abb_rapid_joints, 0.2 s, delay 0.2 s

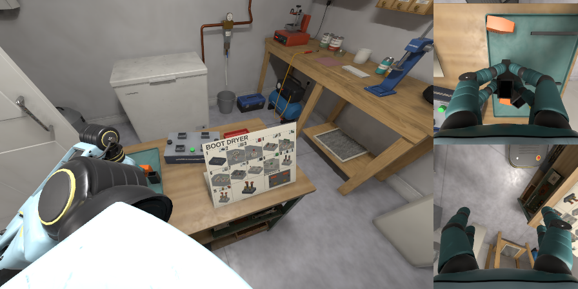R joints -11 131 25 120 -50 78 129, 380 -261 414, 0 0 -100, 0 100 0, 112, tips 19 -66 131, 19 66 131, -19 66 131, -19 -66 131. L joints -58 16 66 136 -116 109 126, 105 458 186, -7 -12 -99, -86 50 0, 3, tips 19 12 128, 19 -7 127, -19 -20 131, -19 19 131. Torso joints 807. Base. Head 42 48. Camera 109 53 705, 50 45 -74, 67 -74 0
T_ROB_R: MoveAbsJ [-11.0,131.4,25.1,119.6,-49.7,78.4,128.9], vmax, fine, tool0;
T_ROB_R: g_MoveTo 111.7;
T_ROB_R: Set_thumb [18.6,-65.8,131.2];
T_ROB_R: Set_index [18.6,65.7,131.2];
T_ROB_R: Set_middle [-18.6,65.7,131.2];
T_ROB_R: Set_ring [-18.6,-65.7,131.2];
T_ROB_L: MoveAbsJ [-58.0,15.8,66.4,136.4,-116.2,109.4,126.2], vmax, fine, tool0;
T_ROB_L: g_MoveTo 3.0;
T_ROB_L: Set_thumb [18.6,12.4,127.9];
T_ROB_L: Set_index [18.6,-6.8,126.8];
T_ROB_L: Set_middle [-18.6,-20.1,130.8];
T_ROB_L: Set_ring [-18.6,19.2,130.8];
Set_torso [806.8];
Set_base [0.0,0.0,0.0];
Set_head [42.1,48.1];

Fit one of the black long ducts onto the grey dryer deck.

T_ROB_R: MoveAbsJ [-10.9,131.4,25.2,119.5,-49.5,78.7,128.8], vmax, fine, tool0;
T_ROB_L: MoveAbsJ [-52.8,34.2,62.6,135.7,-109.2,114.1,131.8], vmax, fine, tool0;
T_ROB_L: g_MoveTo 1.8;
T_ROB_L: Set_thumb [18.6,12.8,128.1];
T_ROB_L: Set_index [18.6,-5.8,126.8];
T_ROB_L: Set_middle [-18.6,-6.1,125.8];
T_ROB_L: Set_ring [-18.6,6.0,126.5];
Set_torso [805.4];
Set_base [-0.1,0.0,0.0];
